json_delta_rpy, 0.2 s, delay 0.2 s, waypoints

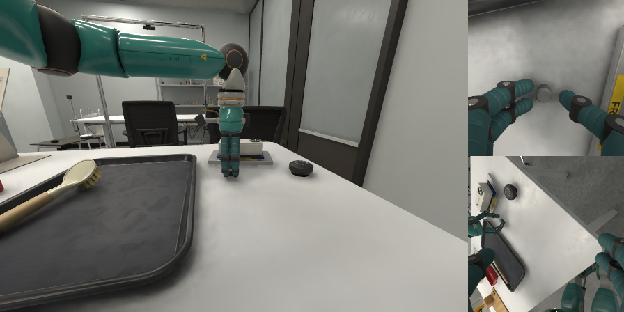R 437 -258 963, 23 60 -77, -27 -72 -64, 109, tips 0 -64 145, 12 63 146, -12 62 147. L 547 193 769, 0 0 -100, 94 33 0, 27, tips 0 22 146, 12 -21 147, -12 -22 147. Base. Head 22 17. Camera 178 35 923, 88 36 -30, 38 -93 0

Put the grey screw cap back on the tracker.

{"right": {"position": {"x": 0.0, "y": 0.1, "z": 0.0}, "rotation": {"roll": -0.2, "pitch": -0.3, "yaw": -0.1}, "thumb": {"thumb_x": 0.0, "thumb_y": 0.2, "thumb_z": -0.2}, "index": {"index_x": 0.0, "index_y": -0.1, "index_z": 0.4}, "middle": {"middle_x": 0.0, "middle_y": -0.6, "middle_z": -0.1}}, "left": {"position": {"x": -0.4, "y": 0.3, "z": 0.7}, "grip": 0.00, "thumb": {"thumb_x": 0.0, "thumb_y": -9.6, "thumb_z": -0.1}, "index": {"index_x": 0.0, "index_y": 11.3, "index_z": 0.1}, "middle": {"middle_x": 0.0, "middle_y": 11.3, "middle_z": 0.1}}, "base": {"forward": 0.0, "left": -0.2, "turn_left": 0.0}, "head": {"pan": 0.2, "tilt": -0.1}}
